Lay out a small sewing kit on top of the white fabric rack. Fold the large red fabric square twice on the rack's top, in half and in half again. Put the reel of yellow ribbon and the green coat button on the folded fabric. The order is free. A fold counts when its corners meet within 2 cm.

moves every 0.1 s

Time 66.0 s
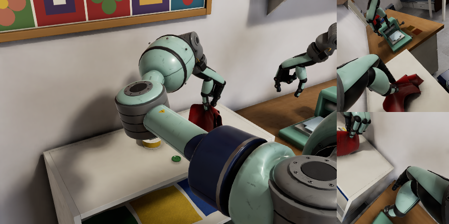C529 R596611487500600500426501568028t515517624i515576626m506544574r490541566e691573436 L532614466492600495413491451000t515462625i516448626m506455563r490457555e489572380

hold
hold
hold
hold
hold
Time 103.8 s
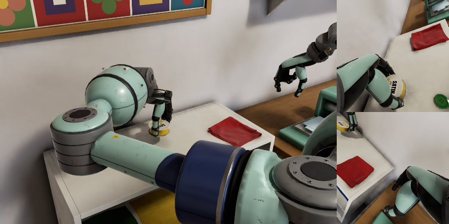C529 R596610487500600500427500568028t515517624i515576626m506544574r490541566e691573436 L498627460500600500459500409057t515493624i521422625m504420625r488426621e466573356

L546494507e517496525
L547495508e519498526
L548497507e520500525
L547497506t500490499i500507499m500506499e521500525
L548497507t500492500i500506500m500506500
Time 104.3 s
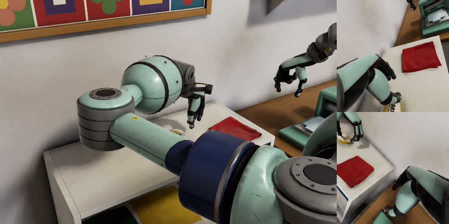C529 R596611487500600500427501568028t515517624i515576626m506544574r490541566e691574436 L521625464500600500459500409038t515480623i521430624m504424625r488427621e474569367

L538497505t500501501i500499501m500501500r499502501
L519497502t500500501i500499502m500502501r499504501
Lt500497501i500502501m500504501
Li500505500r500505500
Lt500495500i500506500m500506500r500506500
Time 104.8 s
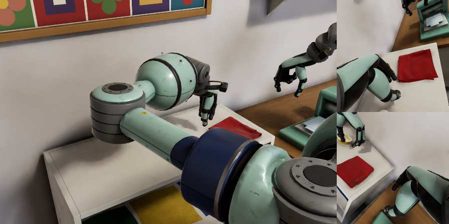C529 R596610487500600500426501568028t515517624i515576626m506544574r490541566e691574436 L530625465500600500459500409026t515474625i521435625m504431626r487433622e478569371

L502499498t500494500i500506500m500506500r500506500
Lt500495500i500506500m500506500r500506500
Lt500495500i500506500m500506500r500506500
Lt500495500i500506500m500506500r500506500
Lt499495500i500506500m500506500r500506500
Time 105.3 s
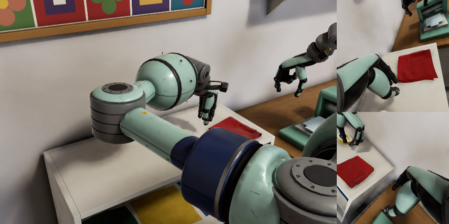C529 R596611487500600500426501568028t515517624i515576626m506544574r490541566e691574436 L530624465500600500459500409009t515467625i521444626m504441626r487443622e478569371

Lt499495500i500506500m500506500r500506500
Lt500494499m500506499r500505500
Lt500501500i500496499m500497500r500495500
Lt500506500i500490500m500492500r500490500
Lt500510500i500490499m500489500r500487500
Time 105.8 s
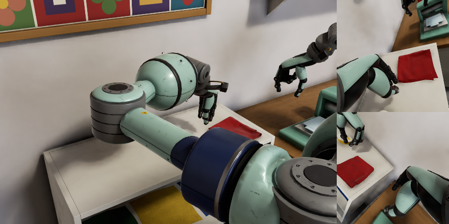C529 R596611487500600500426501568028t515517624i515576626m506544574r490541566e691574436 L531624465500600500459500409010t515466625i521442626m504440626r487440622e478569371

Lt500511500i500486500m500489500r501493499
Lt500512500i500487500m500489500r500490500
Lt500512500i500488500m500490500r500488500
Lt500511500i500488500m500490500r500488500
Lt500511500i500488500m500489500r500488500
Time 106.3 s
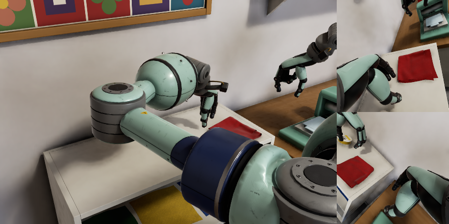C529 R596611487500600500427501568028t515517624i515576626m506544574r490541566e691574436 L531624465500600500459500409046t515484625i521422625m504423626r487423622e478569371

Lt500511500i500488500m500488500r500489500
Lt500511500i500489500m500488500r500488500
Lt500511500i500490500m500489500r500489500
Lt500511500i500490500m500489500r500489500
Lt500511500i500490500m500489500r500489500
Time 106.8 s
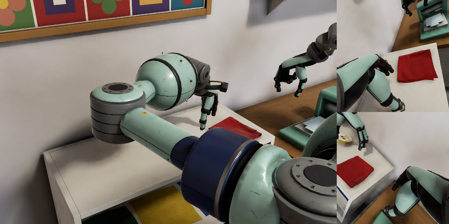C529 R596611487500600500427501568028t515517624i515576626m506544574r490541566e691574436 L531624465500600500459500409082t515502625i521404626m504404626r487404622e478569371

Lt500510499m500489499r500489500
Lt501508498i500495499m500491499r500491500
Li500496499m500495500
Lt500503499i500496499
L500499498t500495501i500503500m500502500r500501500
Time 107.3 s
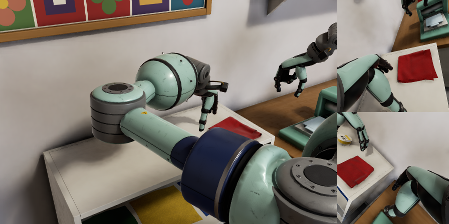C529 R596611487500600500427501568028t515517624i515576626m506544574r490541566e691574436 L530624465500600500459500409096t515512623i521396624m504394625r487393622e478569371

L493499496t500493502i500506501m500505500r500505500
L484498494t500494501
L474498490m500505500r500504500
L465498488t500497500i500503500m500501500r500504500
L460497487t499500500i500501500m500501500r500500499
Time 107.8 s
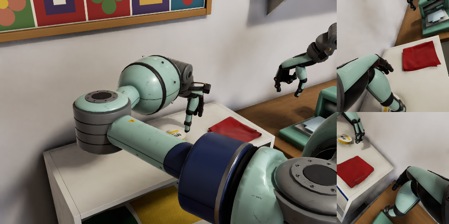C529 R596611487500600500426501568028t515517624i515576626m506544574r490541566e691574436 L517624462500600500459500409087t515504624i521403625m504400625r487400622e473570365

L460497487500499500500t500501500i500499500m500502500r500502500e489504486
L466498488r500501500
L474498491
L486498494
L496499497500500500500
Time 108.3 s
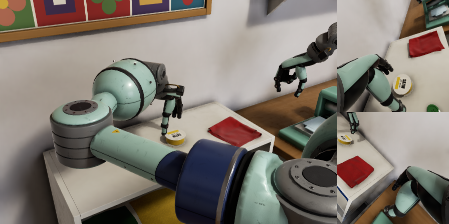C529 R596610487500600500426501568028t515517624i515576626m506544574r490541566e691574436 L502623458500600500460500409088t515505624i521401625m504402625r487401622e466570356

hold
hold
hold
hold
L506506502t500499500i500501500r500502500
L511513506t500495501i500503501m500502500
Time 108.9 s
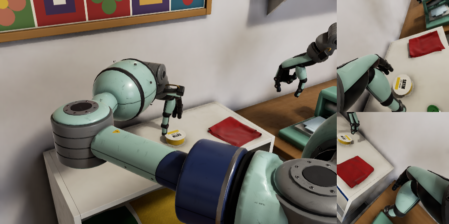C529 R596610487500600500427500568028t515517624i515576626m506544574r490541566e691574436 L503623458500600500460500409088t515505624i521401625m504402625r487401622e467571357

L512517506t500499500i500501500r500501500
L509517504t500498500i500501500m500501500r500501500
L506516501t500494501i500503500m500501500
L503516499t500501500i500499500
L501514498t500502500i500499500
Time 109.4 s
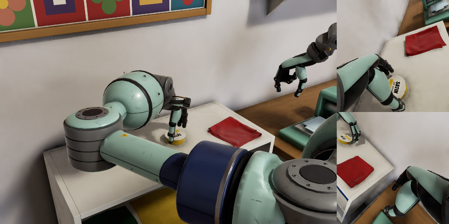C529 R596611487500600500426501568028t515517624i515576626m506544574r490541566e691574436 L507634461500600500460500409080t515500625i521404626m504404625r487403622e470576361

L501512498t500503499
L502506499
hold
L501499498
hold
Lt500498500m500502500r500501500
Lt500495500i500503500m500505500r500505500
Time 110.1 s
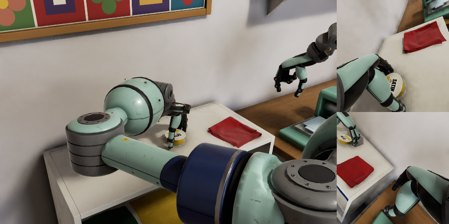C529 R596611487500600500426500568028t515517624i515576626m506544574r490541566e691574436 L507638461500600500460500409083t515502624i521403626m504404625r488403622e470578361

Lt500495500m500505500
Lt500495500i500503500m500505500r500505500
Lt500495500i500503500m500505500r500505500
Lt500495500i500503500m500505500r500505500
Lt500495500i500503500m500505500r500505500
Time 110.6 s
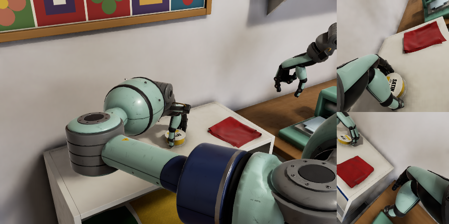C529 R596611487500600500427501568028t515517624i515576626m506544574r490541566e691574436 L507638461500600500460500409068t515494624i521408626m504413625r488412622e470578361

Lt500495500i500503500m500505500r500505500
Lt500496500i500503500m500505500r500505500
Lt500501500i500503500m500500499r500505500
Li500503500m500499500r500505500
Li500503500r500505500
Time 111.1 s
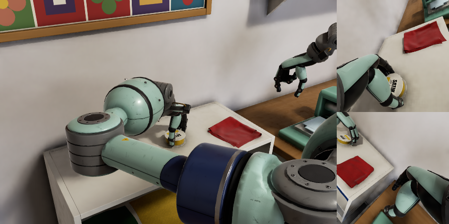C529 R596611487500600500427501568028t515517624i515576626m506544574r490541566e691574436 L507638461500600500460500409063t515492624i521413626m504415625r488420622e470578361

Li500503499r500505500
Li500503500r500505500
Li500504500r500501500
Li500505500r500499500
Li500505500
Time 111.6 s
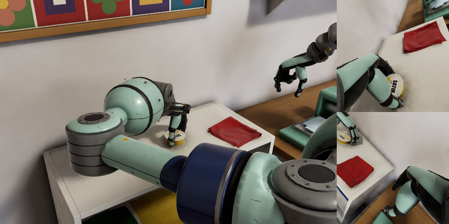C529 R596611487500600500427501568028t515517624i515576626m506544574r490541566e691574436 L507638461500600500460500409062t516493624i521418626m504415625r487424622e470578361

Lt500498500i500501500r500499500
Lt500492500i500502500m500502500
Lt500488500i500504500m500503500
Lt500487499i500506499m500503499
Li500507499r500501500
Lt500488499i499509499m500505499r500502499
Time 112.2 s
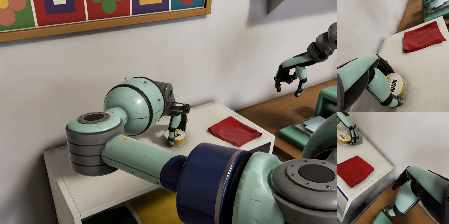C529 R596611487500600500427501568028t515517624i515576626m506544574r490541566e691574436 L507638461500600500460500409057t515490624i521419625m504416625r487422622e470578361

hold
hold
hold
hold
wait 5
L501498498e506500508
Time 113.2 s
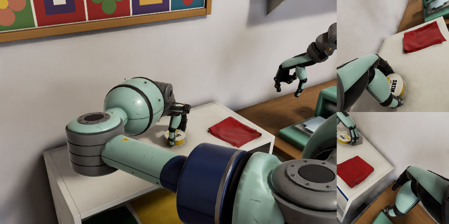C529 R596611487500600500427501568028t515517624i515576626m506544574r490541566e691574436 L507638461500600500460500409057t515490624i521419625m504417625r487423621e470578361

L501492498
L502484499
L508477500
L516473501
L529479504
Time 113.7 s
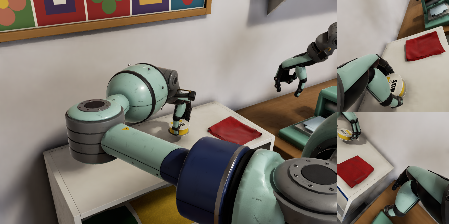C529 R596611487500600500427501568028t515517624i515576626m506544574r490541566e691574436 L512628462500600500460500409057t515490624i521419625m504417625r487423621e470573362

L540488506
L547493507e523496527
L547495507
L548496507
L548495507
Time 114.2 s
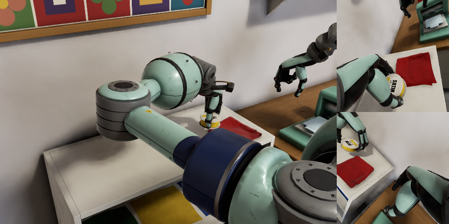C529 R596610487500600500427501568028t515517624i515576626m506544574r490541566e691575436 L537625467500600500460500409057t515490624i521419625m504417625r487423621e480569373

L547496507
L545497507
L539501505e529503521
L531506504
L518514501
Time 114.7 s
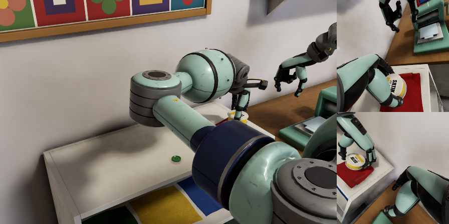C529 R596611487500600500426500568028t515517624i515576626m506544574r490541566e691575436 L558626470500600500459500409057t515490624i521419625m504417625r487423621e494568383

L507521498
L501519498
L500514498
L501510498
L501508498
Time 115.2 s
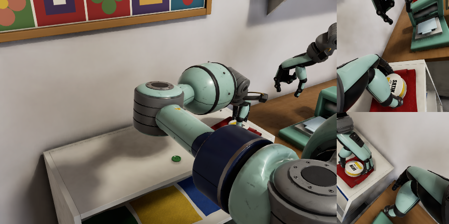C529 R596611487500600500426501568028t515517624i515576626m506544574r490541566e691575436 L558635470500600500460500409057t515490624i521419625m504417625r487423621e496574384

L501504498
L501501498
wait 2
Lt501491500i500506500m500502500r500501500
Lt500497500i500502500m500501500r500501500
Lt500501500i500499500m500499500r500499500
hold
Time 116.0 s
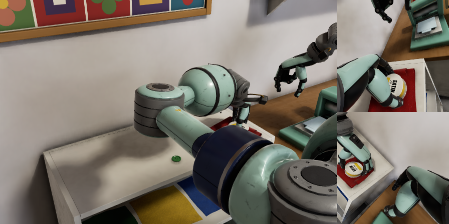C529 R596611487500600500427500568028t515517624i515576626m506544574r490541566e691575436 L558636470500600500460500409059t515492624i521418625m504416625r487423621e496574384

Li500499500m500499500r500498500
Lt500501500i500499500m500499500
Lt500503500i500497500m500497500r500497500
Lt500506500i500492500m500494500r500491500
Lt500508500i500490500m500491500r500485500
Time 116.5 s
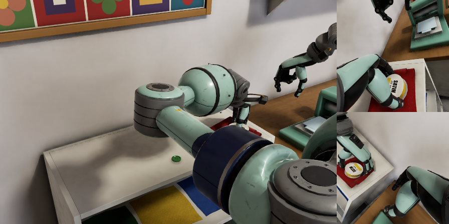C529 R596611487500600500427501568028t515517624i515576626m506544574r490541566e691575436 L558636470500600500460500409067t515495624i521414626m504412625r487418621e496574384

Lt500508500i500490500m500490500r500486500
Lm500494500r500491500
hold
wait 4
L501498498
L501492498
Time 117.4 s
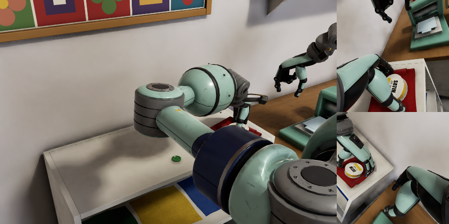C529 R596611487500600500426501568028t515517624i515576626m506544574r490541566e691575436 L558636470500600500460500409084t515503624i521404626m503404625r487403621e496574384

L500485498
L499479497
L497476495
L489479490e492490496
L480484485
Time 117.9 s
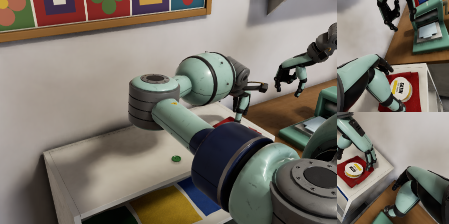C529 R596611487500600500426500568028t515517624i515576626m506544574r490541566e691575436 L556626469500600500460500409084t515503624i521404626m503404625r487403621e492568382

L475489482
L475492481
L479494484
L485495488
L492497493
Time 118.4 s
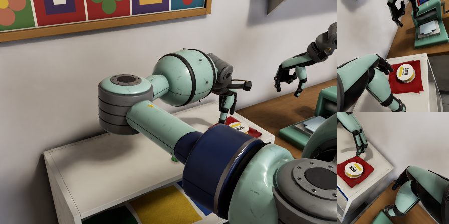C529 R596611487500600500426501568028t515517624i515576626m506544574r490541566e691575436 L543622461500600501460501409084t515503624i521404626m503404625r487403621e481566374

hold
hold
hold
Lm501501500
Lt500502500i499497500m500512499r500507500
Lt500505499i497494499m501538484r501533492
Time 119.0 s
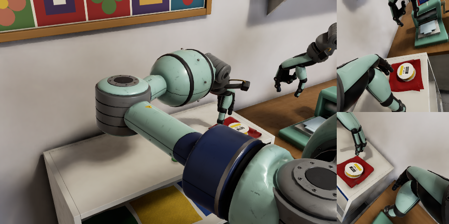C529 R596611487500600500427501568028t515517624i515576626m506544574r490541566e691575436 L542622461500600500460500409084t515503624i521404626m504404625r487404621e480566373

Lt500508499i495492498m502549461r502552469
Lt500507499m502534455r503544454
L501499498i497497499m501513472r502520457
Li499499500m500503491
Lm500501495
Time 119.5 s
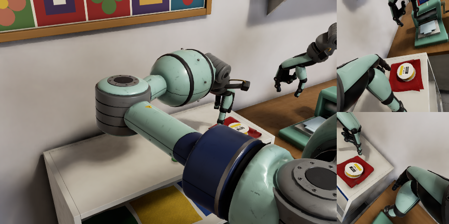C529 R596611487500600500427501568028t515517624i515576626m506544574r490541566e691575436 L542621461500600500460500409072t515512623i515394624m506456579r490460569e480566373

Lr500500497
hold
L498499496t500497501i500503501
L493499493t500493502i500506502
L487499489500499500500t500491501i500509501
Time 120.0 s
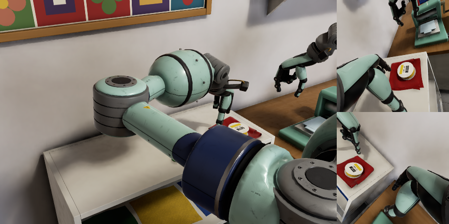C529 R596611487500600500427501568028t515517624i515576626m506544574r490541566e691575436 L542621460500600500460500409069t515511624i515396624m506456575r490460566e479566372

L481500484t500489501i500510501e488503488
L476500480500498500500t500491499i500510498e485502484
L471499478t500491494i500510492e483503480
L468502476500498500500t500490488i500510487e482507477
L468504476499498500500t500490485i500509485e483508476
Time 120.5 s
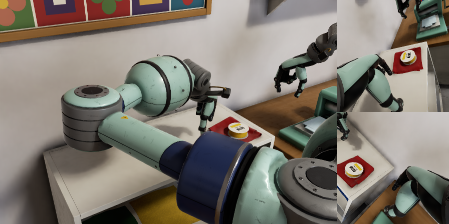C529 R596611487500600500427501568028t515517624i515576626m506544574r490541566e691574436 L526622450500600500463500407040t516492619i515417618m506456575r490460566e468566359

L468507476499498500500t501491487i501508490e485508477
L470512477500498500500t501494493i501504495e487509478
L473514479500498501500t500496497i500503499
L477514482500498501500t500497499
L482512486t500496499i500503499m500500498r500500499
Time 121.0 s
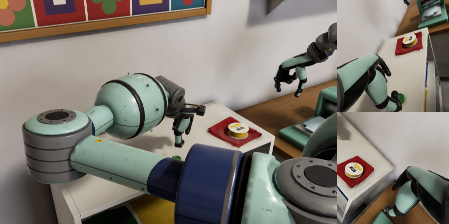C529 R596611487500600500427501568028t515517624i515576626m506544574r490541566e691574436 L511627440500600500466500406026t516482607i516425608m506456575r490460566e460569344

L487509488499499500500t500498500i500502500m501500500r500500499
L492505492t500499500i500502500m501500500
Lt500501500i500500501m500500501r500500501
hold
hold
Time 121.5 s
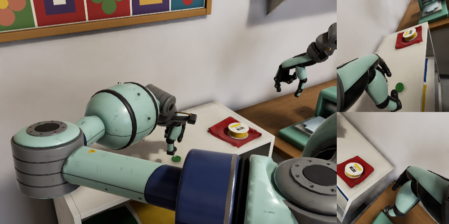C529 R596611487500600500427500568028t515517624i515576626m506544574r490541566e691574436 L506631436500600500467500406023t516480606i516427608m506456574r490460566e458570340

hold
L501509500
L502519501
L502521501t500499500
L501517501
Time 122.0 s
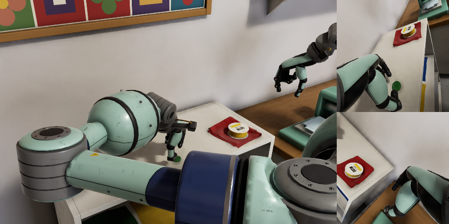C529 R596611487500600500427501568028t515517624i515576626m506544574r490541566e691574436 L506638437500600499467499406023t516480606i516427608m506456574r490460566e459574341

L501514500
L502511499
L502509498
L501508499e504503509
L501505499e504503509
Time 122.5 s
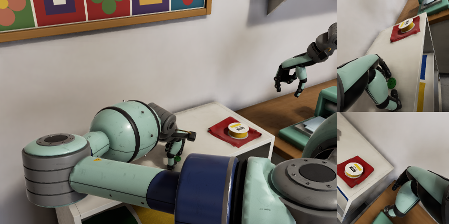C529 R596611487500600500426500568028t515517624i515576626m506544574r490541566e691574436 L506644437500600500467500406022t516479606i517427607m506456574r490460566e459577342

Li500499500e503504506
hold
hold
Lt501499500i500501501
Lt501495500i500504501
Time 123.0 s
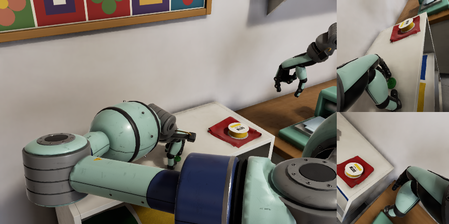C529 R596611487500600500427500568028t515517624i515576626m506544574r490541566e691574436 L506644437500600500467500406022t516479606i517428607m506456574r490460566e459577342

hold
Li500504501
Li500504501
Lt500499501i500504501
Lt500498501i500504501
Lt500497500i500504500
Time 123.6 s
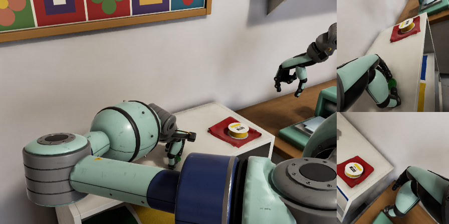C529 R596610487500600500427500568028t515517624i515576626m506544574r490541566e691574436 L506644438500600500467500406013t517473607i517434608m506457574r490460566e459577342

Lt500501500i500501500
Lt500499499i500502499m500500498r500500498
Lt500497499i500503499m500500497r500500497
L501502497500499500500t500496499i500504499m500500497r500500497
Lm500500497r500500497
Lm500500497r500500497
Li501504499m500500497r500500497
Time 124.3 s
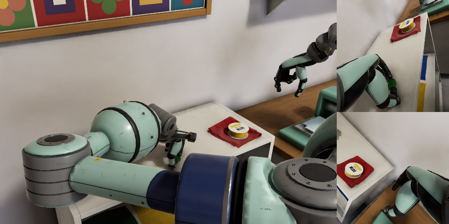C529 R596610487500600500427500568028t515517624i515576626m506544574r490541566e691574436 L506644437500600501468501405012t517473606i517435607m506456570r490460562e459577342

hold
L501501498m500500497r500499497
L501498498
L501494498
L501490498m500499498r500499499
